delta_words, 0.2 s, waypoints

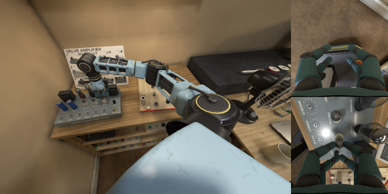R -254 452 393, -1 100 2, -8 -2 100, 14, tips 18 -15 130, 19 16 131, -19 6 128, -19 -5 128. L -214 980 -309, 7 99 -7, -60 10 79, 40, tips 19 28 131, 19 -28 131, -19 -28 131, -19 27 131. Base. Head -47 50. Camera 1398, 0 77 64, 100 0 0

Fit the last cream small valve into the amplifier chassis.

R down 6 away 1 ccw 1 close 14t500519491i501470484m500482490r500518490 L right 0 close 1t500500500i500500500m500499500r500501500
